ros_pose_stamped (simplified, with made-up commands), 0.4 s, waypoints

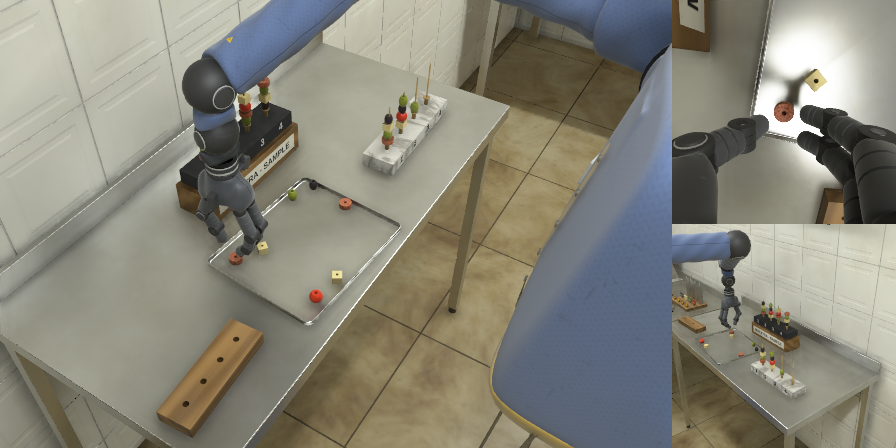R 763 -3 68, 0 0 -100, -99 -15 0, 30, tips 0 -27 177, 15 25 178, -15 26 178. Base. Camera 46 667 1070, 41 -58 -71, -82 -58 0
pose: {position: {x: 0.7633, y: -0.0029, z: 0.0683}, orientation: {x: 0.760, y: -0.650, z: 0.000, w: 0.003}}
gripper: {position: 0.0302}
thumb: {thumb_x: 0.0000, thumb_y: -0.0271, thumb_z: 0.1771}
index: {index_x: 0.0152, index_y: 0.0254, index_z: 0.1782}
middle: {middle_x: -0.0152, middle_y: 0.0257, middle_z: 0.1782}
base: {forward: 0.0000, left: 0.0000, turn_left: 0.000}

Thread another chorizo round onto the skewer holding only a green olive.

pose: {position: {x: 0.7659, y: -0.0021, z: 0.0276}, orientation: {x: 0.760, y: -0.650, z: 0.000, w: 0.002}}
gripper: {position: 0.0300}
thumb: {thumb_x: 0.0000, thumb_y: -0.0272, thumb_z: 0.1771}
index: {index_x: 0.0152, index_y: 0.0255, index_z: 0.1781}
middle: {middle_x: -0.0152, middle_y: 0.0258, middle_z: 0.1782}
